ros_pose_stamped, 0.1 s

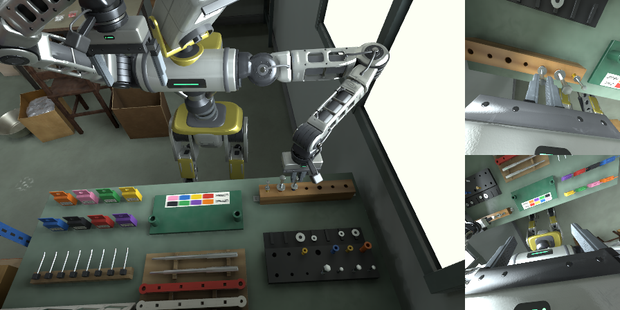R 275 -51 545, 0 0 -100, 0 -100 0, 110. L 264 342 137, 0 0 -100, 11 -99 0, 14. Base. Camera 715 207 881, -58 -9 -81, -7 100 -6
right_pose: {position: {x: 0.2749, y: -0.0511, z: 0.5447}, orientation: {x: -1.000, y: 0.000, z: 0.000, w: 0.000}}
right_gripper: {position: 0.1100}
left_pose: {position: {x: 0.2645, y: 0.3416, z: 0.1371}, orientation: {x: -0.998, y: -0.055, z: 0.000, w: 0.001}}
left_gripper: {position: 0.0137}
base: {forward: 0.0000, left: 0.0000, turn_left: 0.000}

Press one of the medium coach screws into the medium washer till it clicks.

right_pose: {position: {x: 0.2749, y: -0.0511, z: 0.5444}, orientation: {x: -1.000, y: 0.000, z: 0.000, w: 0.000}}
left_pose: {position: {x: 0.2637, y: 0.3409, z: 0.1371}, orientation: {x: -0.998, y: -0.055, z: 0.000, w: 0.001}}
left_gripper: {position: 0.0257}
base: {forward: -0.0001, left: 0.0000, turn_left: 0.000}
